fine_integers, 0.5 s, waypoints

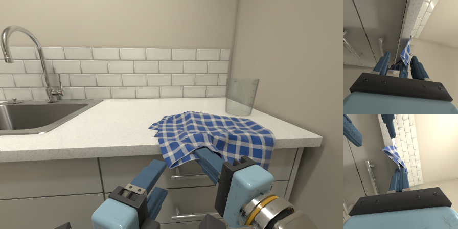R 68 356 916, -33 94 8, 3 -8 100, 2. L -26 331 883, 47 88 3, -2 -3 100, 56. Camera -22 94 1088, 9 95 -29, 100 -9 0
6835,35644,91564,3318,-19468,-21195,198,-2642,33121,88258,4758,19103,19776,5627

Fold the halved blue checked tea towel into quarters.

6819,34958,91577,3689,-19244,-20925,8,-2640,33131,88241,4790,19108,19753,5627
